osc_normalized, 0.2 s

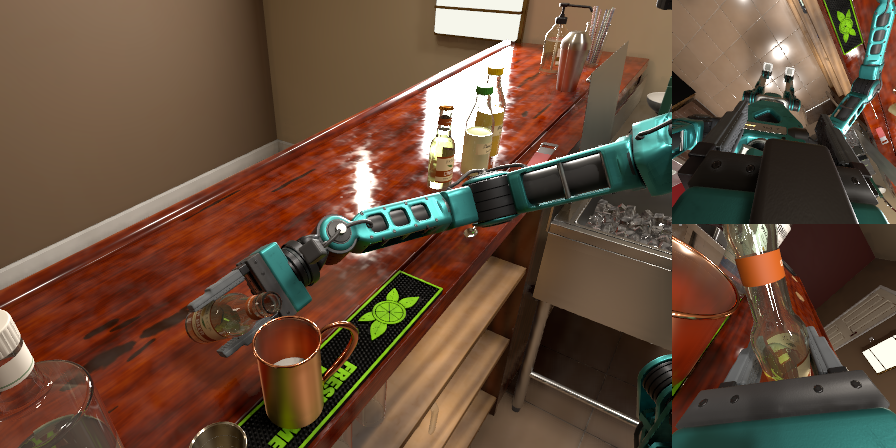R 710 -163 93, 79 60 -13, 45 -42 79, 57. L 282 -35 461, 0 0 -100, 0 -100 0, 94. Camera 598 288 518, -9 -84 -54, -99 12 -3

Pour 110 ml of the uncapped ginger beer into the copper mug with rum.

[-0.001, -0.004, -0.002, 0.000, 0.000, 0.000, -0.01, 0.000, 0.000, 0.000, 0.000, 0.000, 0.000, -1.00]
